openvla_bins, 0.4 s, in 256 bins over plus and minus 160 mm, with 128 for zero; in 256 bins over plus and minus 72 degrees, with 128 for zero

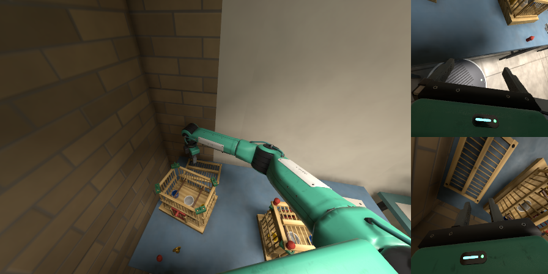R -77 130 831, 0 75 66, 47 59 -66, 40. L -26 571 446, 60 26 75, 75 13 -65, 110. Base. Head -10 40. Camera 811, 0 -76 -65

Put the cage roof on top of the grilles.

170 165 186 127 167 161 93 128 128 128 128 128 128 255 128 128 128 128 128
